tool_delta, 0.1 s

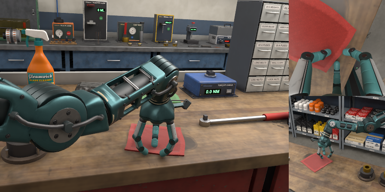R 51 371 625, 0 100 1, -7 1 -100, 37, tips 0 -27 152, 23 14 152, -23 13 152. Camera 1288, 2 33 94, 100 -6 0

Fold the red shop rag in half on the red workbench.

R500501502499500500486t500509500i492496500m508495500
